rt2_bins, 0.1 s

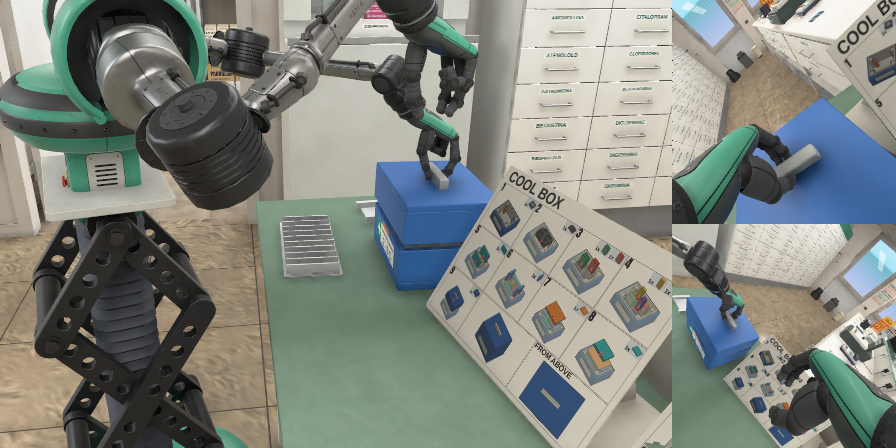R 401 -342 413, 0 0 -100, 98 20 0, 36, tips 15 21 124, 24 73 126, 6 72 125, -10 41 66, -22 39 60. L 598 -70 198, -2 -1 -100, -96 27 2, 14, tips 16 -33 124, 23 -62 126, 6 -62 125, -10 -43 56, -22 -42 51. Base. Camera -87 -1085 630, 38 83 -41, 91 -41 1

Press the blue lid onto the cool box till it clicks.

0 128 128 128 128 128 128 159 128 128 128 128 128 128 128 128 128 128 128 128 128 128 128 127 128 126 127 124 128 255 128 128 128 128 128 128 128 128 128 128 128 128 128 128 128 128 128 128
